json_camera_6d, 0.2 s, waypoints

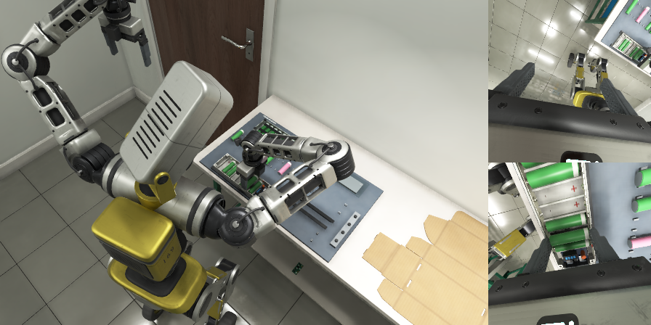R 26 62 1238, -2 60 80, 67 -59 45, 64. L -334 -315 1009, -2 60 80, 90 36 -25, 110. Base. Camera 1076, 2 -60 -80
{"right": {"position": [0.026, 0.062, 1.238], "rotation": [-0.743, -0.544, 0.391, 0.670, -0.589, 0.452], "gripper": 0.064}, "left": {"position": [-0.334, -0.315, 1.009], "rotation": [0.439, -0.717, 0.541, 0.898, 0.361, -0.250], "gripper": 0.110}, "base": [0.000, 0.000, 0.000]}

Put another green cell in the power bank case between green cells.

{"right": {"position": [0.026, 0.064, 1.240], "rotation": [-0.743, -0.544, 0.390, 0.669, -0.590, 0.452], "gripper": 0.079}, "left": {"position": [-0.334, -0.315, 1.009], "rotation": [0.439, -0.717, 0.541, 0.898, 0.361, -0.250], "gripper": 0.110}, "base": [0.000, 0.000, 0.000]}
